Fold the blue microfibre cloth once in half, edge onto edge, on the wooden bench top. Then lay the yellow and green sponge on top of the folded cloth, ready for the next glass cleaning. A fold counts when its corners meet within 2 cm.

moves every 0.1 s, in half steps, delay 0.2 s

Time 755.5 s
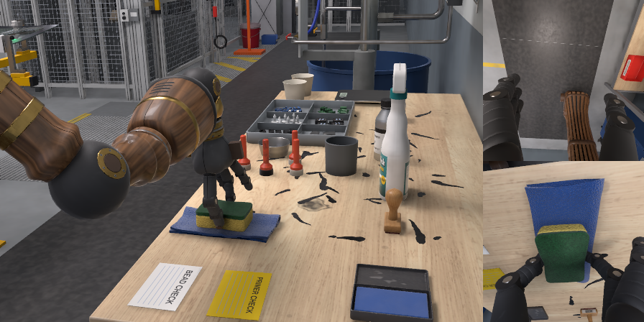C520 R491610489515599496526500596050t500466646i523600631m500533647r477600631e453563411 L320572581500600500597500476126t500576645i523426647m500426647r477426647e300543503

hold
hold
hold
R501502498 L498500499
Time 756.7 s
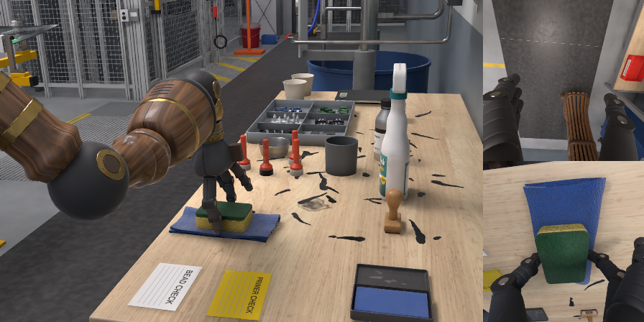C520 R491611489515599496527500596074t500454645i523602629m500546647r477602629e454563411 L320572581500600500597500475126t500576645i523426647m500426647r477426647e300542503

hold
Rm500499500
Rm500499500
hold
R500502500 L500500500
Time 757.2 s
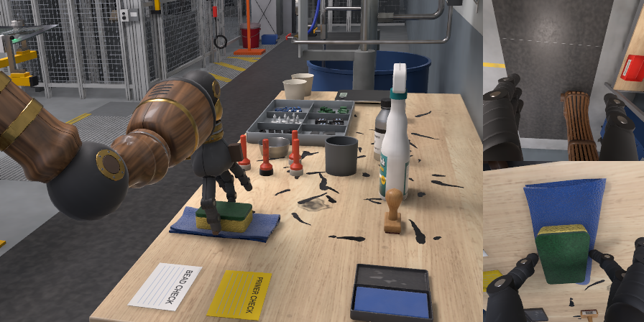C520 R490611489515599496526500596080t500450645i523602629m500548646r477602629e453563411 L320572581500600500597500476126t500576645i523426647m500426647r477426647e300543503

hold
L500502500
hold
R502502501
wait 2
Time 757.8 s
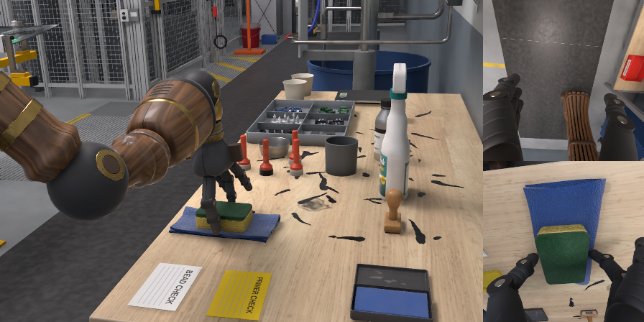C520 R491611489515599496526500596080t500450645i523602629m500548646r477602629e453563411 L320572581500600500597500476126t500576645i523426647m500426647r477426647e300542503

hold
R498488499t500492500m500508500
R496472500t500487500m500513500
R496452500
R495438502
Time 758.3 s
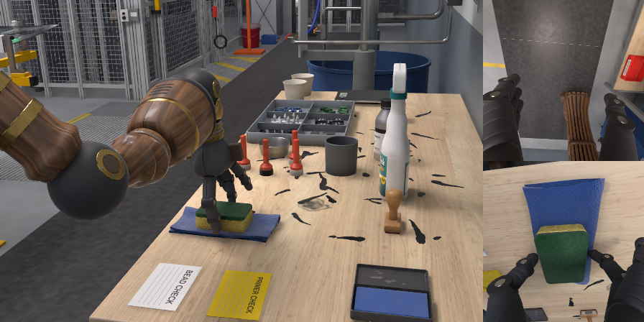C520 R490609489515599496526500596086t500448645i523602629m500551647r477602629e454563411 L320572581500600500597500476126t500576645i523426647m500426647r477426647e300542503

R495428502
R495428502500500500500
R497438501
R496454500
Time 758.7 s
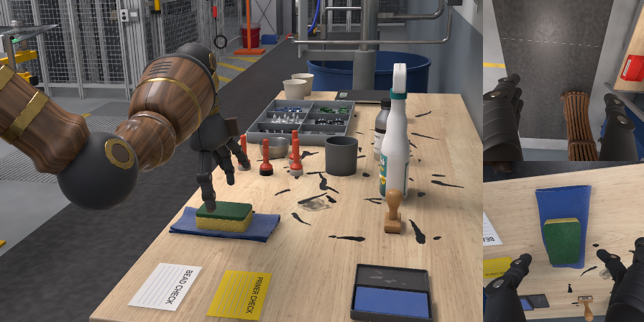C520 R489595490515599496526500596104t500439645i523602629m500561646r477602629e459559412 L320572581500600500597500476126t500576645i523426647m500426647r477426647e300542503

R496474498
L499500497
R499502502 L497502501
hold
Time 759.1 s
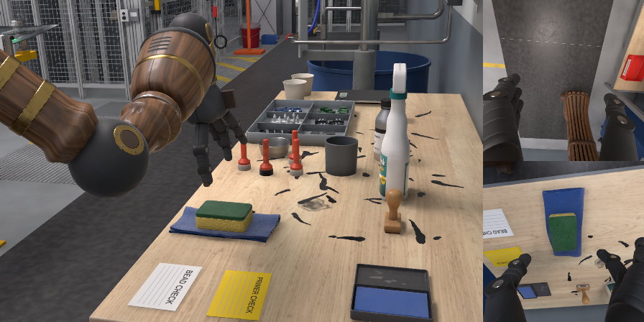C520 R489586489515599496527499596105t500438645i523602629m500561646r477602629e460557413 L320572581500600500597500475126t500576645i523426647m500426647r477426647e300542503

hold
R500502500
hold
R500502496
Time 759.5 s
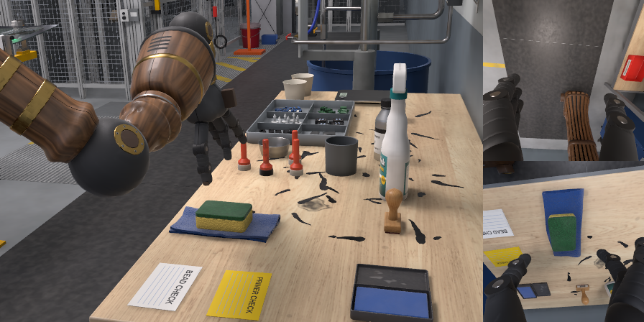C520 R489586490515599496526500596105t500438645i523602629m500561646r477602629e460557413 L320572581500600500597500476126t500576645i523426647m500426647r477426647e300542503

L503502499
R501502498
hold
hold
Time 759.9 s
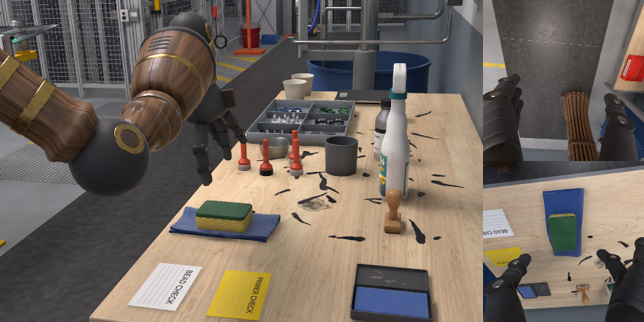C520 R489586490515599496526500596105t500438645i523602629m500561646r477602629e460557413 L320572581500600500597500476126t500576645i523426647m500426647r477426647e300542503

L498502499
hold
R500502500
hold
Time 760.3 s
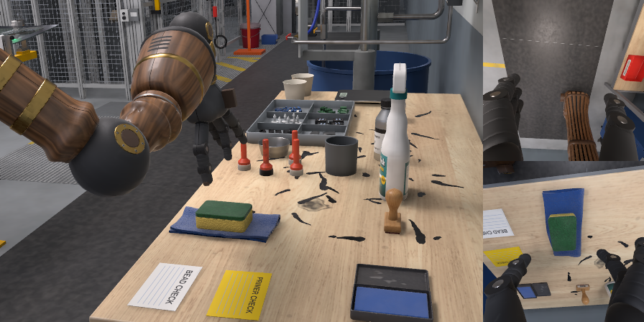C520 R489586490515599496526500596105t500438645i523602629m500561646r477602629e460556413 L320572581500600500597500476126t500576645i523426647m500426647r477426647e300543503

hold
hold
hold
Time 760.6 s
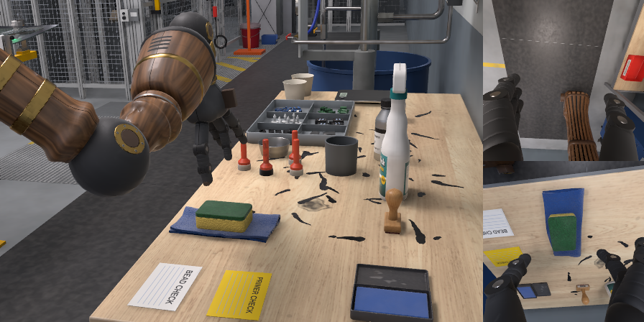C520 R489586490515599496526500596105t500438645i523602629m500561646r477602629e460557413 L320572581500600500597500476126t500576645i523426647m500426647r477426647e300543503

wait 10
L499500497
R498500499
R500502500
hold
L502502501
done
